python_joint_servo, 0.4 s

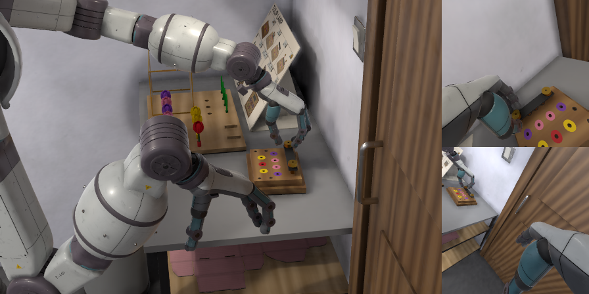R joints 16 1 38 141 21 -114 -24, 418 -406 258, 0 0 -100, 100 0 0, 119, tips 21 -13 152, 30 130 154, 6 130 155. L joints 75 32 -84 68 66 -39 11, 848 121 85, 0 -1 -100, -86 51 0, 23, tips 21 -36 153, 34 -80 154, 8 -79 154. Torso joints 553. Base. Camera -42 -1424 1068, 36 80 -49, 90 -42 -3
right.servo_j([0.286, 0.020, 0.666, 2.452, 0.373, -1.995, -0.426])
right.gripper.move(0.119)
right.move_thumb(0.021, -0.013, 0.152)
right.move_index(0.030, 0.130, 0.154)
right.move_middle(0.006, 0.130, 0.155)
left.servo_j([1.313, 0.555, -1.466, 1.194, 1.157, -0.675, 0.192])
left.gripper.move(0.023)
left.move_thumb(0.021, -0.036, 0.153)
left.move_index(0.034, -0.080, 0.154)
left.move_middle(0.008, -0.079, 0.154)
torso.move(0.553)
base.move(0.000, 0.000, 0.000)

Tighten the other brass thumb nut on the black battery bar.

left.servo_j([1.262, 0.529, -1.406, 1.296, 0.658, -0.933, 0.975])
left.gripper.move(0.024)
left.move_thumb(0.022, -0.035, 0.154)
left.move_index(0.034, -0.080, 0.155)
left.move_middle(0.009, -0.080, 0.155)
